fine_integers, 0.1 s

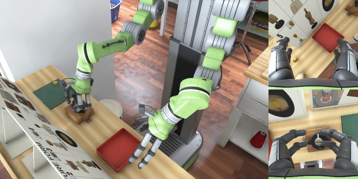R 582 -129 79, 39 -4 -92, -11 -99 0, 33, tips 19 -24 131, 18 25 131, -18 32 132, -18 -24 131. L 564 222 167, 47 -36 -81, -74 -66 -13, 126, tips 18 74 147, 18 -74 147, -18 -74 147, -18 74 147. Base. Camera 864 495 781, -52 -51 -68, -71 71 1
58249,-12891,7923,30493,-1626,6274,3297,1870,-2435,13075,1842,2462,13094,-1842,3190,13189,-1842,-2421,13059,56425,22245,16685,25920,-12286,9130,12610,1842,7402,14657,1842,-7409,14653,-1842,-7409,14653,-1842,7409,14653,0,0,0

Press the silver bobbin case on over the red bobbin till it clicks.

58321,-12502,7259,30545,-1654,6299,3295,1870,-2428,13076,1842,2415,13083,-1842,2290,12989,-1842,-2431,13069,56477,22260,16643,25910,-12277,9133,12610,1842,7402,14656,1842,-7410,14652,-1842,-7410,14652,-1842,7410,14652,-3,-3,-1
